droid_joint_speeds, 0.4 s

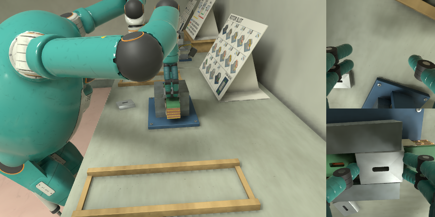R joints 100 69 -56 120 -81 100 -8, 430 -171 99, 1 0 -100, -11 -99 0, 54, tips 0 -36 145, 12 35 146, -12 35 147. L joints 123 60 -78 131 -74 84 110, 347 84 93, 0 0 -100, 97 24 0, 72, tips 0 46 145, 12 -44 147, -12 -44 147. Torso joints 402. Base. Camera 305 -941 401, 11 90 -43, 99 -15 -5

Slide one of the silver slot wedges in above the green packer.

[0.03, -0.08, -0.01, -0.02, -0.01, 0.01, 0.06, 0.69, 0.000, 0.000, 0.000, 0.000, 0.000, 0.000, 0.000, 0.000, 0.000, 0.00, 0.00, 0.00, 0.00, 0.00, 0.00, 0.00, 0.42, 0.000, 0.000, 0.000, 0.000, 0.000, 0.000, 0.000, 0.000, 0.000, 0.000, 0.000, 0.000, 0.000]
